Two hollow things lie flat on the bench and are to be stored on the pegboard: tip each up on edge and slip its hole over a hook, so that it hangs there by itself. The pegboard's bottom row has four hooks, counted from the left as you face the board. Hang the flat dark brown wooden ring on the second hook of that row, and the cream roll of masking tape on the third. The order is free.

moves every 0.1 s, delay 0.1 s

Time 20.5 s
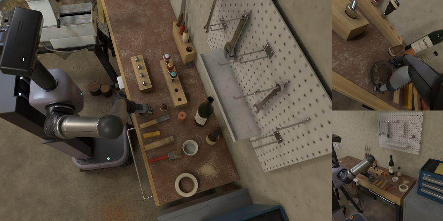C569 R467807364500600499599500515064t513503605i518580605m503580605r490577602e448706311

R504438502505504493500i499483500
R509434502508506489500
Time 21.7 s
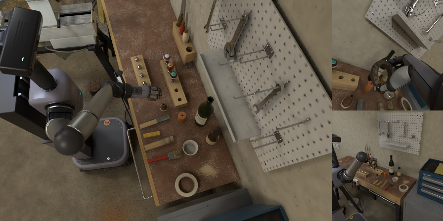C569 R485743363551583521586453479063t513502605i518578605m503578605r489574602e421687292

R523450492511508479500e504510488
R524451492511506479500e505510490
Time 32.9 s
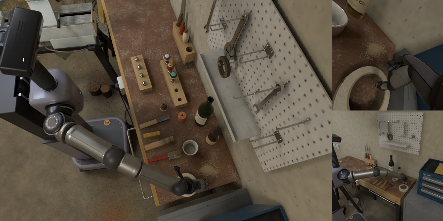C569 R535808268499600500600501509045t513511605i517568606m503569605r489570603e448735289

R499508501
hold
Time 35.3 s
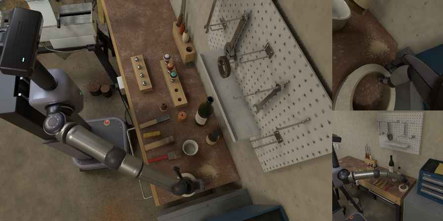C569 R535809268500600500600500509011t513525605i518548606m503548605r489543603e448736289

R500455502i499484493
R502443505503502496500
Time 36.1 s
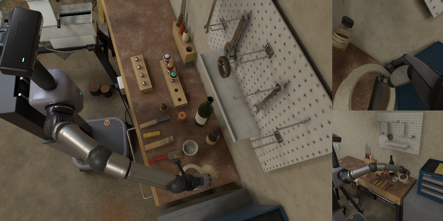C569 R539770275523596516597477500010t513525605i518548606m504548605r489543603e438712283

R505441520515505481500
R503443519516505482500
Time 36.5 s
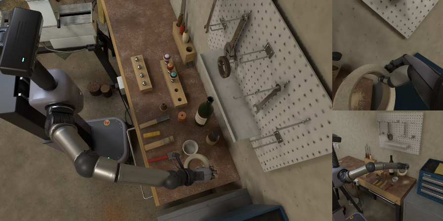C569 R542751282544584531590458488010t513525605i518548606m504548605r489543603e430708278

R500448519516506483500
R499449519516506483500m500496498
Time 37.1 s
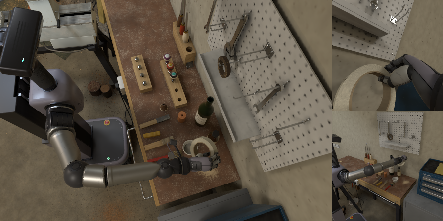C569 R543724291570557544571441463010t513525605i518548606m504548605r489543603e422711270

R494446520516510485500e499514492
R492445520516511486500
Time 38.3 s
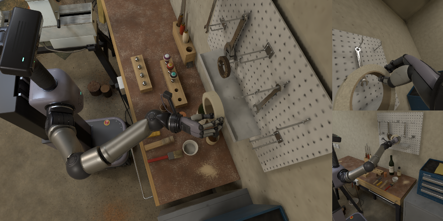C569 R537669307596502530526447420010t513525605i518548606m504548605r489543603e427703278

hold
hold
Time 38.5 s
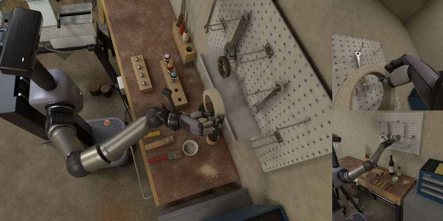C569 R537666307596501529525447419010t513525605i518548606m504548605r489543603e427702279

hold
R508499505m499496499r501495497
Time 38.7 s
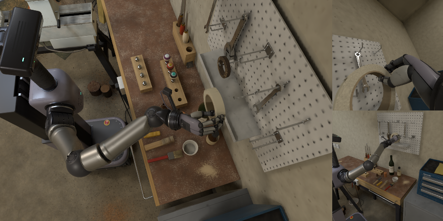C569 R537666307596501529525447419010t513525605i518548606m504548605r489543603e427702279

R517499508
R530500512e523500525
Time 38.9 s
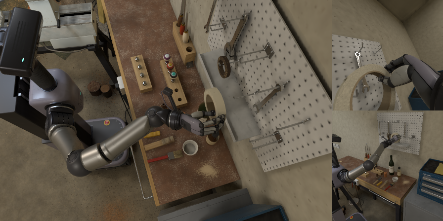C569 R540666307596501529525447419010t513525605i518548606m503548605r489543602e429702281

R538500514e529502533
R543500515
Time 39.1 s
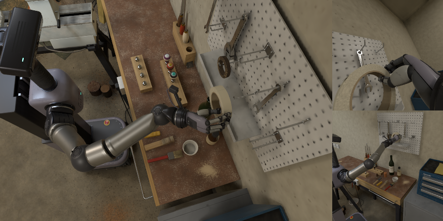C569 R546666309596501529525447419010t513525605i518548606m503548605r489543602e433702286

R542500515
R534507514
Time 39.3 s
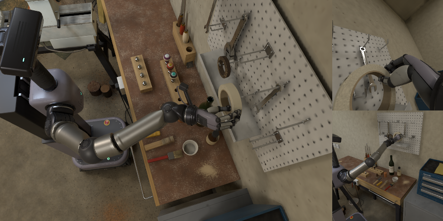C569 R554667312596501529525447419010t513525605i518548606m503548605r489543602e439703293

R524516513
R513522509500501499500
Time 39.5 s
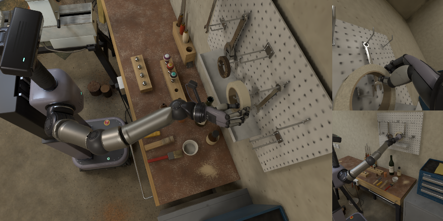C569 R559669314596501529525447419010t513525605i518548606m503548605r489543602e443704299

R504523506
R499519504
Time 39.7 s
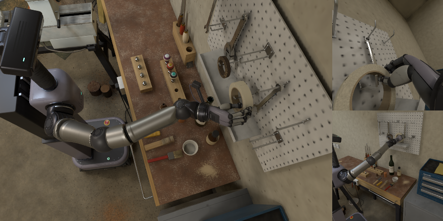C569 R560673315596500528524447419010t513525605i518548606m503548605r489543602e444706299

R498515503
R498508502
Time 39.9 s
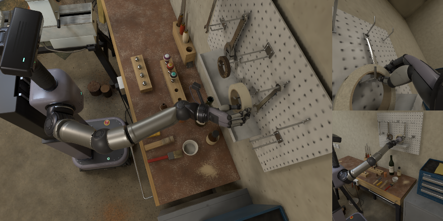C569 R560676315596500528524447419010t513525605i518548606m503548605r489543602e444707298

hold
hold
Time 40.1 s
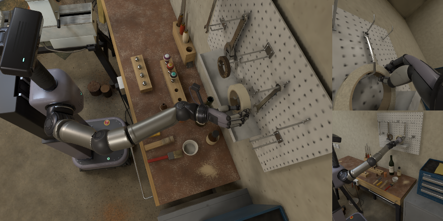C569 R560677315596500528524447419010t513525605i518548606m503548605r489542602e444707298

Rt502525491i499483493m501496498
hold
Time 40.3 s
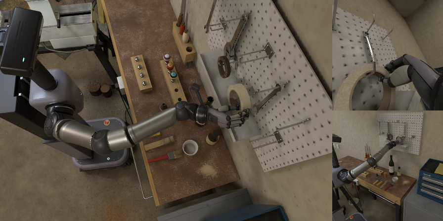C569 R560677315596500528524447419010t514525605i519548606m503548605r489542602e444707298

hold
R498499502t499513496i494490496m500498499r500498499
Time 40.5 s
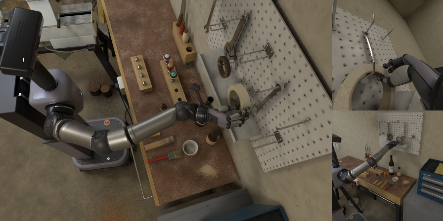C569 R560677315596500528524447418010t516524605i525546606m504548605r490542602e444707298

R498499502t498501500i495499500m499500500r500501500
R498498501t498499500i496503500m499502500r500502500
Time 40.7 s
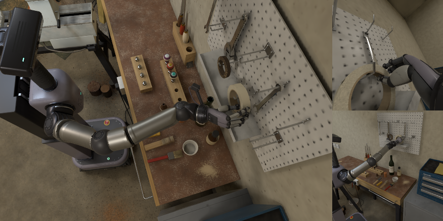C569 R560677315596500528524447418012t515524605i522548606m503548605r489542602e444707298

R496497500t498498500i499503500m500503500r500504500
R489497498t499497499i500504499m500504500r500505500
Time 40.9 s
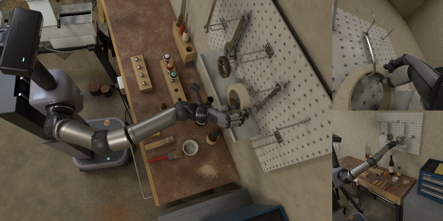C569 R560677315596500528524447419015t514522605i520550606m503550605r489544602e444707297

R480497495t499494499i499510499m500508500r500513500
R468496491t499488499i499516499m500514500r500521500
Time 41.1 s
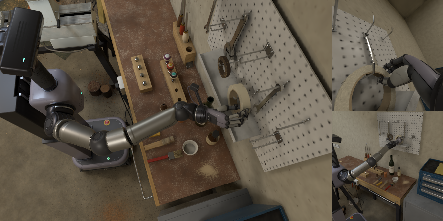C569 R558677315596500528524447419020t514520605i521553605m503553605r489548602e442706295

R459495488t499487500i499518500m500515500r500518501
R452494487i498513500m501514500
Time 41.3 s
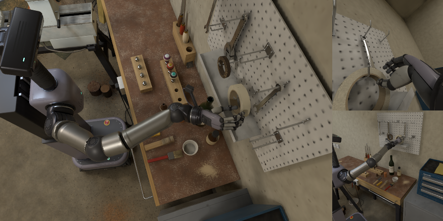C569 R551676312596500528524447418038t513512604i520564605m503563605r489562602e438705288

R450495486t500495500r500509500
R456497489t500499500e471507464
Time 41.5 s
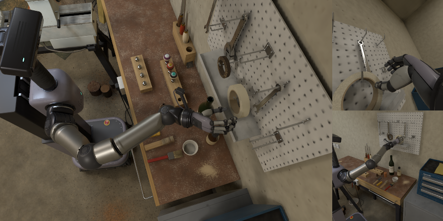C569 R543675310596500528524447418049t513508605i518570605m503569605r489567603e432705282

R465498492
R479499496
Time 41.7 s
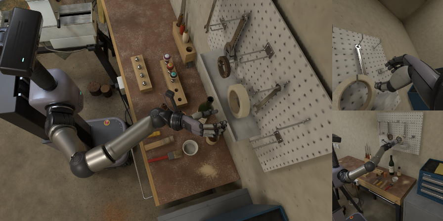C569 R536675308596500528524447419050t513508605i518571605m504571605r489571602e428706276

hold
hold
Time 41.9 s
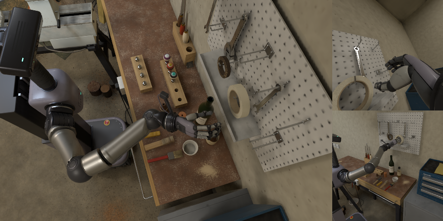C569 R534675307596500528524447419050t513508605i518571605m504571605r489571602e426707275

R499499502
hold
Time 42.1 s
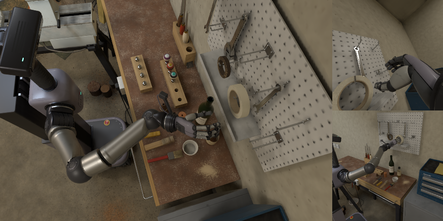C569 R534675308596500528524447419050t513508605i518571605m504571605r489571602e426707274

hold
hold
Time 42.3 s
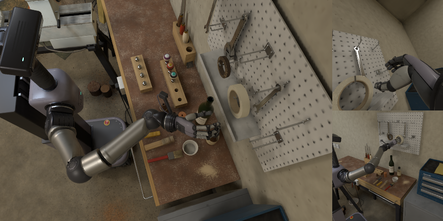C569 R534675308596500528524447419050t513508605i518571605m504571605r489571602e426707274

hold
hold
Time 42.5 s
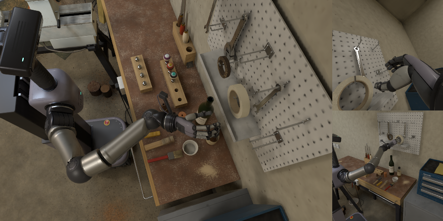C569 R534675308596500528524447419050t513508605i518571605m504571605r489571602e426707274

hold
hold
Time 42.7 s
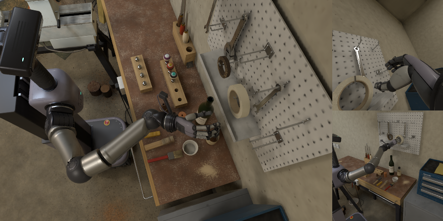C569 R534675308596500528524447419050t513508605i518571605m504571605r489571602e426707274

done
